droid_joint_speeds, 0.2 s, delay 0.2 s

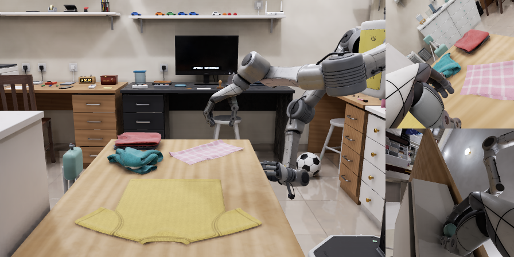R joints 33 17 -103 51 -93 -84 102, 539 -8 670, 100 0 -2, 1 77 64, 11, tips 16 36 133, 24 63 133, 6 64 134, -11 70 131. L joints 62 53 -69 111 43 -69 68, 691 154 924, 0 0 -100, -99 16 0, 49, tips 13 -18 134, 25 -83 136, 6 -84 135, -11 -84 131. Torso joints 703. Base. Camera 769 1478 1222, 2 -97 -24, -100 -2 0

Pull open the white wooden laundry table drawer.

[0.00, 0.00, 0.00, 0.00, 0.00, 0.00, 0.00, 1.00, 0.000, 0.006, -0.002, 0.000, -0.014, -0.005, 0.000, -0.011, -0.004, 0.000, -0.012, 0.001, 0.00, 0.00, 0.00, 0.00, 0.00, 0.00, 0.00, 0.52, 0.000, 0.000, 0.000, 0.000, 0.000, 0.000, 0.000, 0.000, 0.000, 0.000, 0.000, 0.000, 0.001, 0.000, 0.000, 0.00]
